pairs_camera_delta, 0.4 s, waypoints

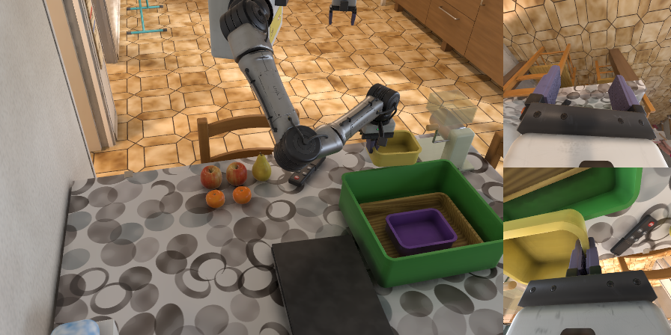R 375 -64 1435, 0 77 64, -99 6 -8, 4. L 376 -615 1931, 0 77 64, 99 7 -10, 80. Camera 1083, 0 -77 -64

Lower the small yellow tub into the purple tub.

R: position x=+49 y=+92 z=-110 rotation rx=-0.2 ry=-2.4 rz=-2.4 grip=-4 | L: position x=+0 y=+0 z=+0 rotation rx=+0.1 ry=-0.1 rz=+0.0
